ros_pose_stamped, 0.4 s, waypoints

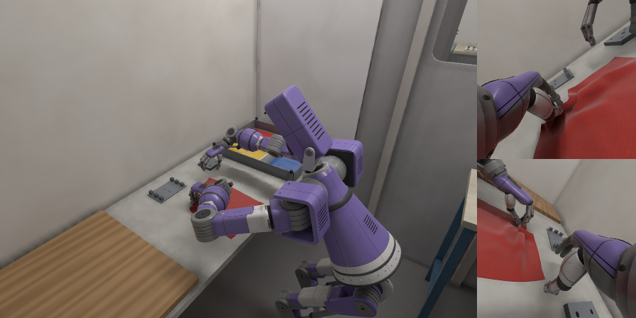R 729 -97 869, 12 27 -96, 39 87 29, 69, tips 15 5 124, 21 89 125, 4 89 125, -13 89 122. L 646 104 829, 39 3 -92, -92 -2 -39, 0, tips 16 -41 123, 22 -55 126, 4 -55 125, -13 -49 122. Base. Camera -216 894 1760, 52 -68 -52, -80 -59 -2
right_pose: {position: {x: 0.7290, y: -0.0973, z: 0.8694}, orientation: {x: 0.204, y: 0.968, z: 0.146, w: 0.029}}
right_gripper: {position: 0.0693}
right_thumb: {thumb_x: 0.0146, thumb_y: 0.0048, thumb_z: 0.1245}
right_index: {index_x: 0.0211, index_y: 0.0893, index_z: 0.1253}
right_middle: {middle_x: 0.0038, middle_y: 0.0889, middle_z: 0.1251}
right_ring: {ring_x: -0.0128, ring_y: 0.0894, ring_z: 0.1218}
left_pose: {position: {x: 0.6465, y: 0.1036, z: 0.8295}, orientation: {x: -0.703, y: 0.683, z: -0.131, w: 0.150}}
left_gripper: {position: 0.0000}
left_thumb: {thumb_x: 0.0162, thumb_y: -0.0410, thumb_z: 0.1233}
left_index: {index_x: 0.0222, index_y: -0.0552, index_z: 0.1256}
left_middle: {middle_x: 0.0037, middle_y: -0.0550, middle_z: 0.1254}
left_ring: {ring_x: -0.0128, ring_y: -0.0486, ring_z: 0.1219}
base: {forward: 0.0000, left: 0.0000, turn_left: 0.000}

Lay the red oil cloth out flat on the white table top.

right_gripper: {position: 0.0697}
right_thumb: {thumb_x: 0.0146, thumb_y: 0.0045, thumb_z: 0.1244}
right_index: {index_x: 0.0211, index_y: 0.0890, index_z: 0.1252}
right_middle: {middle_x: 0.0038, middle_y: 0.0882, middle_z: 0.1251}
right_ring: {ring_x: -0.0127, ring_y: 0.0896, ring_z: 0.1218}
left_pose: {position: {x: 0.6553, y: 0.1128, z: 0.8371}, orientation: {x: -0.682, y: 0.704, z: -0.141, w: 0.138}}
left_thumb: {thumb_x: 0.0171, thumb_y: -0.0566, thumb_z: 0.1168}
left_index: {index_x: 0.0205, index_y: -0.0433, index_z: 0.1206}
left_middle: {middle_x: 0.0042, middle_y: -0.0487, middle_z: 0.1224}
left_ring: {ring_x: -0.0128, ring_y: -0.0485, ring_z: 0.1219}
base: {forward: -0.0001, left: 0.0000, turn_left: 0.000}
